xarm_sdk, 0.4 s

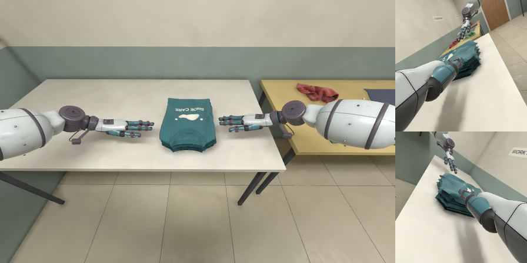R 672 -222 870, 8 24 -97, 39 89 25, 35, tips 73 128 92, 37 177 120, 6 190 126. L 656 340 852, 7 -25 -97, -36 90 -26, 35, tips 72 -128 92, 38 -178 119, 6 -190 126. Base. Head 0 49. Camera 189 0 1450, 66 0 -75, 0 -100 0
right.set_servo_cartesian([672.0, -222.2, 870.2, 165.7, -1.4, 156.7])
right.set_gripper_position(253)
right.move_thumb(73.1, 127.7, 91.9)
right.move_index(37.4, 177.4, 119.7)
right.move_middle(6.0, 189.6, 126.1)
left.set_servo_cartesian([655.9, 339.8, 851.8, -165.0, -1.5, -158.5])
left.set_gripper_position(253)
left.move_thumb(72.2, -127.7, 91.8)
left.move_index(38.1, -177.6, 119.5)
left.move_middle(6.1, -189.6, 125.9)
base.move(0.0, 0.0, 0.0)
head.move(0.0, 48.8)

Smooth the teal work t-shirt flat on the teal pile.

right.set_servo_cartesian([703.2, -203.7, 875.0, 166.5, -0.7, 157.1])
right.set_gripper_position(252)
right.move_thumb(72.7, 127.9, 92.0)
right.move_index(37.4, 177.3, 119.9)
right.move_middle(6.0, 189.5, 126.2)
left.set_servo_cartesian([655.7, 339.8, 851.4, -165.0, -1.5, -158.5])
left.set_gripper_position(255)
left.move_index(37.6, -176.9, 120.0)
left.move_middle(6.2, -189.6, 125.9)
head.move(-0.1, 48.8)
